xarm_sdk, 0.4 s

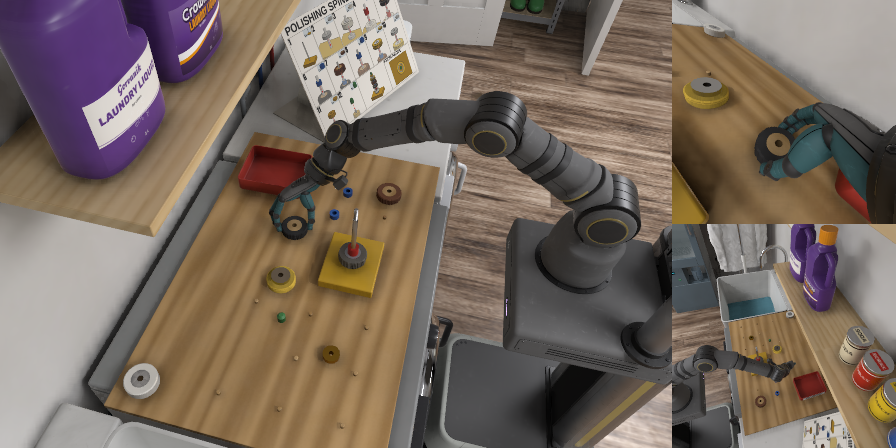R 634 25 27, -11 38 -92, 97 25 -1, 51, tips 13 8 105, 20 72 105, 6 71 105. Base. Camera 400 723 902, 13 -63 -76, -97 -23 3
arm.set_servo_cartesian([634.1, 25.2, 27.2, -179.4, -23.4, 104.3])
arm.set_gripper_position(539)
arm.move_thumb(13.4, 7.8, 104.8)
arm.move_index(20.1, 71.9, 105.4)
arm.move_middle(5.7, 71.1, 104.8)
base.move(0.0, 0.0, 0.0)

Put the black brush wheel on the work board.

arm.set_servo_cartesian([634.3, 23.8, 48.8, -179.3, -23.4, 105.4])
arm.set_gripper_position(611)
arm.move_thumb(13.2, 4.5, 104.7)
arm.move_index(19.9, 75.3, 105.4)
arm.move_middle(5.6, 76.1, 104.7)
